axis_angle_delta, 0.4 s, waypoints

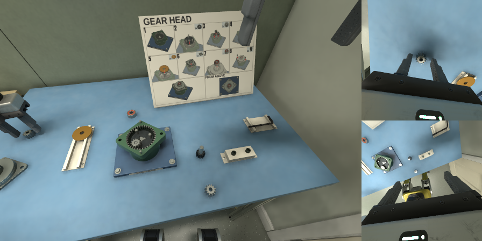R 311 -140 333, 0 0 -100, 0 -100 0, 110. L 403 488 27, 0 -1 -100, 32 -95 0, 48. Base. Camera 118 -1 394, 66 0 -75, -1 -100 0

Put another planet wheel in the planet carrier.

right position: 0.0 0.0 0.0
left position: 0.0 0.0 -0.5; rotation: 0.74 -0.10 0.67 0.2
base: 0.0 0.0 0.0
